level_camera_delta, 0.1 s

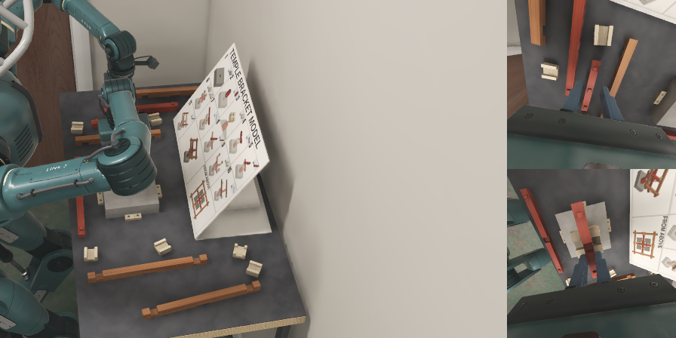R -158 1204 1123, 8 100 2, 97 -9 24, 15. L -210 1295 1396, 0 100 0, 23 0 -97, 34. Base. Camera 2200, 8 73 68, 99 -11 0

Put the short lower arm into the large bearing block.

R500509500500500500493 L500500500
